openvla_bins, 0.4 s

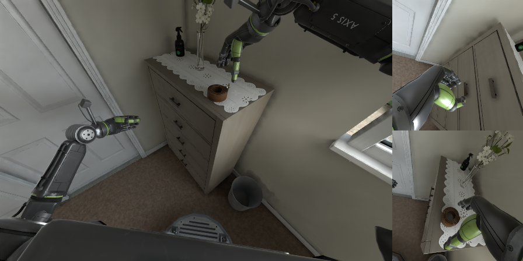R 102 -202 437, -15 68 72, -25 -73 64, 96, tips 15 -12 123, 21 106 124, 4 106 125, -13 107 122, -28 104 102. L -287 -55 633, 84 -15 52, 54 21 -81, 34, tips 15 -22 124, 21 -71 125, 4 -72 125, -12 -72 122, -27 -74 109. Camera 1370, 0 -65 -76

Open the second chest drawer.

121 124 165 128 112 118 255 128 128 128 128 128 128 128 128 128 128 128 128 128 128 128 156 140 191 87 153 59 92 128 128 128 128 128 128 128 128 128 128 128 128 128 128 128
